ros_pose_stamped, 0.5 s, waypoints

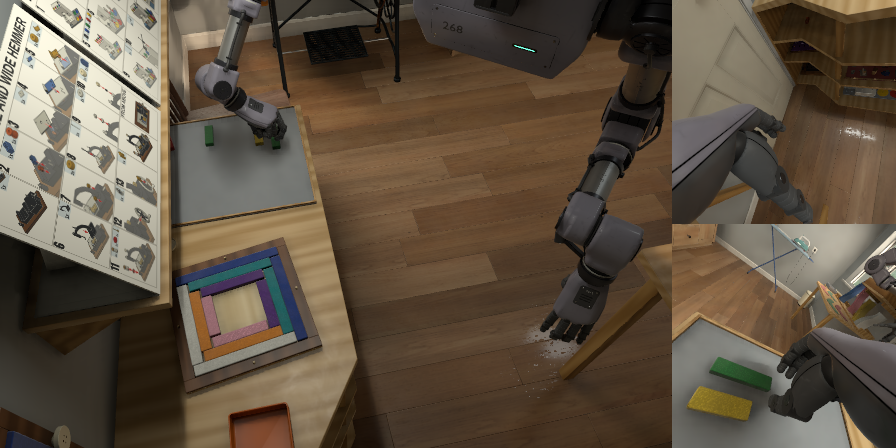R 59 -530 866, 0 3 -100, -45 89 3, 32, tips 15 23 124, 23 70 125, 5 71 126, -11 40 66, -27 38 59. L 224 299 915, -38 0 -92, -92 -1 38, 96, tips 15 12 123, 26 -105 124, 5 -106 125, -16 -106 122, -40 -102 103. Base. Camera 835 141 1881, -49 -29 -82, -48 87 -3
right_pose: {position: {x: 0.0585, y: -0.5302, z: 0.8658}, orientation: {x: -0.230, y: 0.973, z: 0.015, w: 0.001}}
right_gripper: {position: 0.0324}
right_thumb: {thumb_x: 0.0151, thumb_y: 0.0232, thumb_z: 0.1242}
right_index: {index_x: 0.0226, index_y: 0.0705, index_z: 0.1252}
right_middle: {middle_x: 0.0050, middle_y: 0.0708, middle_z: 0.1258}
right_ring: {ring_x: -0.0113, ring_y: 0.0401, ring_z: 0.0656}
right_little: {little_x: -0.0271, little_y: 0.0379, little_z: 0.0593}
left_pose: {position: {x: 0.2236, y: 0.2991, z: 0.9154}, orientation: {x: 0.697, y: -0.690, z: -0.138, w: 0.139}}
left_gripper: {position: 0.0960}
left_thumb: {thumb_x: 0.0150, thumb_y: 0.0120, thumb_z: 0.1231}
left_index: {index_x: 0.0259, index_y: -0.1054, index_z: 0.1244}
left_middle: {middle_x: 0.0050, middle_y: -0.1062, middle_z: 0.1253}
left_ring: {ring_x: -0.0161, ring_y: -0.1063, ring_z: 0.1217}
left_little: {little_x: -0.0397, little_y: -0.1020, little_z: 0.1032}
base: {forward: 0.0000, left: 0.0000, turn_left: 0.000}

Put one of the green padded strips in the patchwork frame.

right_pose: {position: {x: 0.0145, y: -0.5450, z: 0.8570}, orientation: {x: -0.342, y: 0.940, z: 0.001, w: -0.001}}
right_gripper: {position: 0.0325}
right_thumb: {thumb_x: 0.0151, thumb_y: 0.0231, thumb_z: 0.1242}
right_index: {index_x: 0.0225, index_y: 0.0705, index_z: 0.1252}
right_middle: {middle_x: 0.0050, middle_y: 0.0708, middle_z: 0.1257}
right_ring: {ring_x: -0.0114, ring_y: 0.0401, ring_z: 0.0657}
right_little: {little_x: -0.0271, little_y: 0.0378, little_z: 0.0594}
left_pose: {position: {x: 0.2235, y: 0.2992, z: 0.9155}, orientation: {x: 0.697, y: -0.690, z: -0.138, w: 0.139}}
base: {forward: 0.0001, left: -0.0001, turn_left: 0.000}
